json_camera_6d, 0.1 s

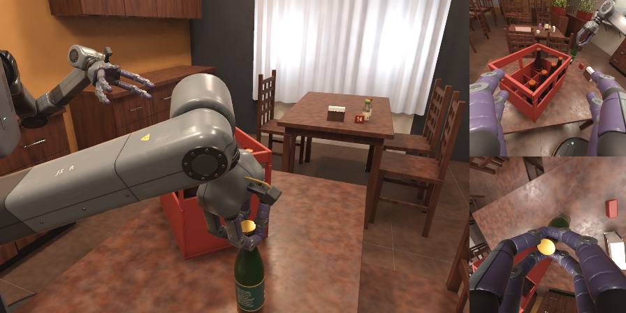R 23 134 577, 24 72 65, -56 65 -51, 0, tips 23 -6 175, 22 6 175, -22 7 175, -22 -6 174. L -353 -214 1063, 76 55 -35, -54 24 -80, 151, tips 22 88 176, 22 -88 176, -22 -88 176, -22 88 176. Camera 1388, 0 -92 -38
{"right": {"position": [0.023, 0.134, 0.577], "rotation": [0.789, 0.239, -0.566, -0.564, 0.647, -0.513], "gripper": 0.000, "thumb": [0.023, -0.006, 0.175], "index": [0.022, 0.006, 0.175], "middle": [-0.022, 0.007, 0.175], "ring": [-0.022, -0.006, 0.174]}, "left": {"position": [-0.353, -0.214, 1.063], "rotation": [0.360, -0.798, -0.483, -0.542, 0.242, -0.804], "gripper": 0.151, "thumb": [0.022, 0.088, 0.176], "index": [0.022, -0.088, 0.176], "middle": [-0.022, -0.088, 0.176], "ring": [-0.022, 0.088, 0.176]}}

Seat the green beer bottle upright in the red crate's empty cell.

{"right": {"position": [0.023, 0.116, 0.570], "rotation": [0.789, 0.239, -0.566, -0.563, 0.649, -0.512], "gripper": 0.000, "thumb": [0.022, 0.023, 0.158], "index": [0.022, -0.032, 0.149], "middle": [-0.022, -0.032, 0.149], "ring": [-0.022, 0.031, 0.150]}, "left": {"position": [-0.353, -0.231, 1.056], "rotation": [0.358, -0.799, -0.483, -0.542, 0.243, -0.804], "gripper": 0.151, "thumb": [0.022, 0.088, 0.176], "index": [0.022, -0.088, 0.176], "middle": [-0.022, -0.088, 0.176], "ring": [-0.022, 0.088, 0.176]}}
